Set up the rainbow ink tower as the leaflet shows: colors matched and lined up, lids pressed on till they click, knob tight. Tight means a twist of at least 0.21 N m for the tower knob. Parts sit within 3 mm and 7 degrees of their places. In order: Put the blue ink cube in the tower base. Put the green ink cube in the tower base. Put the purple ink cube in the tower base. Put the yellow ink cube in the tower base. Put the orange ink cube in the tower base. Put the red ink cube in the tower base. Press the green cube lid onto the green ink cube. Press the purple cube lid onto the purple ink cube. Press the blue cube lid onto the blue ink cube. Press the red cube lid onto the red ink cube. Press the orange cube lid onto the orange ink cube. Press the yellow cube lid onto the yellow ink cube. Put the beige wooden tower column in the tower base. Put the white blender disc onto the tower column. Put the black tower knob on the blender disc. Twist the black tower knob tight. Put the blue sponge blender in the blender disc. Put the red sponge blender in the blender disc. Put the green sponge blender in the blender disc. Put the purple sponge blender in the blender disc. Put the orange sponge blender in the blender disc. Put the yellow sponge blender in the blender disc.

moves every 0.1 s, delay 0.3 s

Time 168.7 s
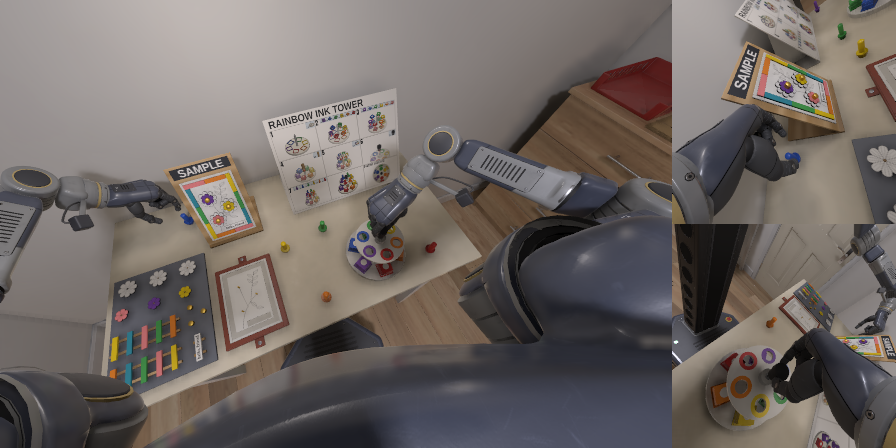C561 R530629316498600499418498442013t515527624i515565625m507545563r490543556l478542551e614573292 L381637332505600503430506429025t516481625i515426625m506457574r490460566l478461560e379581240 E485560

L499511503
L500505500
hold
hold
hold
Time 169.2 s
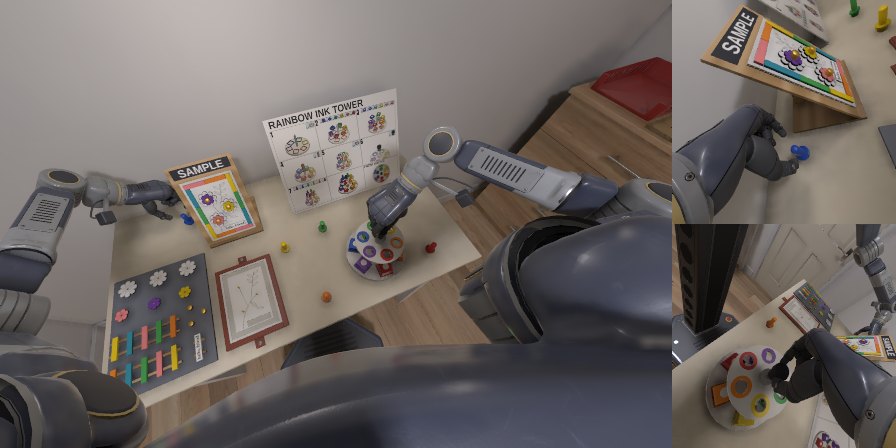C561 R530629316498600499418498442013t515527624i515565625m507545563r490543556l478542551e614573292 L377648340504600504430505429025t516481625i515426625m506457574r490460566l478461560e383584253 E485560

hold
L501499499
R501500500 L502499500
hold
L501499499
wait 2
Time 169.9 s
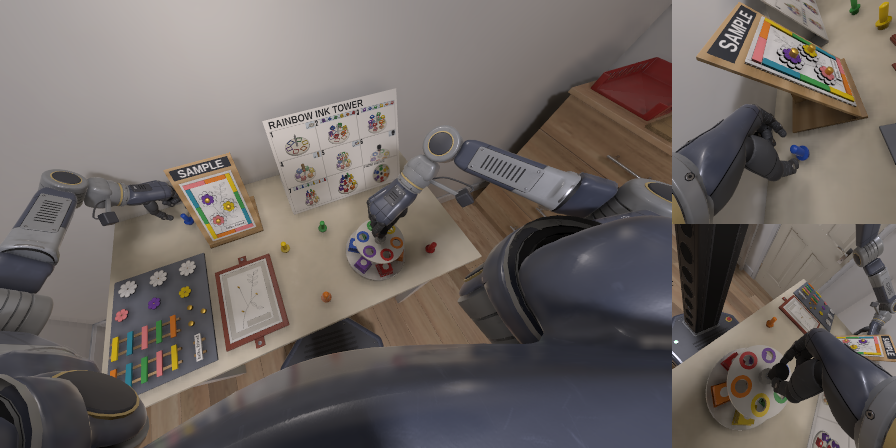C561 R531629317498600499418498442013t515527624i515565625m507545563r490543556l478542551e614573292 L377648340504600504430505429025t516481625i515426625m506457574r490460566l478461560e383585253 E485560

R502500498499500500500
R502502497498500500500
R502505498
R501507499
hold
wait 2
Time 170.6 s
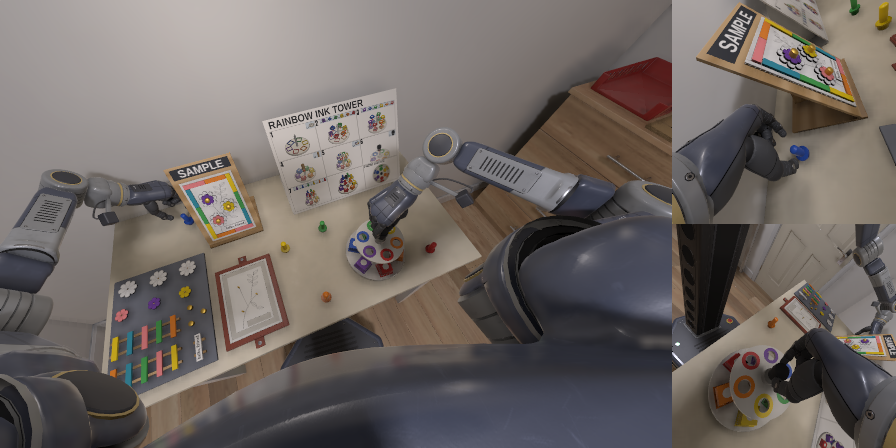C561 R531631316498600497418497442013t515527624i515565625m507545563r490543556l478542551e614574292 L377648340504600504430505429025t516481625i515426625m506457574r490460566l478461560e383585253 E485560

Rt501511497i502489497m500500501
Rt500500499i500500499m500500502r500499501l500500501
Rt500495500i500505500m500500503r500499502l500499502
Rt496496500i504504500r500499503
Rt489500500i510500500m500500502l501499502
Rt485505500i515495500m500500502r500500502l501500502
Rt486508500i513493500
Rt494509500i506492500m500500502r500500501
